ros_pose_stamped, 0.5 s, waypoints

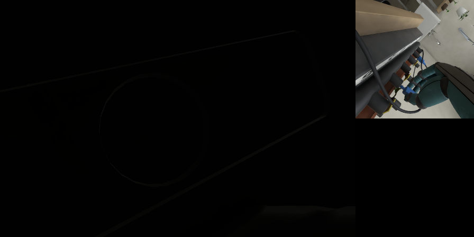R 599 135 940, 99 14 -3, -14 99 1, 7, tips 13 30 104, 19 48 105, 5 50 105. Base. Camera -13 176 1544, 71 -32 -63, -40 -91 0
pose: {position: {x: 0.5985, y: 0.1348, z: 0.9399}, orientation: {x: -0.048, y: 0.715, z: 0.051, w: 0.696}}
gripper: {position: 0.0068}
thumb: {thumb_x: 0.0126, thumb_y: 0.0297, thumb_z: 0.1043}
index: {index_x: 0.0195, index_y: 0.0483, index_z: 0.1047}
middle: {middle_x: 0.0045, middle_y: 0.0500, middle_z: 0.1049}
base: {forward: 0.0000, left: 0.0000, turn_left: 0.000}

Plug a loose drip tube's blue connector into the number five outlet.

pose: {position: {x: 0.5987, y: 0.1327, z: 0.9351}, orientation: {x: -0.048, y: 0.721, z: 0.050, w: 0.689}}
gripper: {position: 0.0000}
thumb: {thumb_x: 0.0175, thumb_y: 0.0549, thumb_z: 0.0928}
index: {index_x: 0.0169, index_y: 0.0336, index_z: 0.0978}
middle: {middle_x: 0.0043, middle_y: 0.0406, middle_z: 0.1004}
base: {forward: -0.0005, left: 0.0006, turn_left: 0.000}
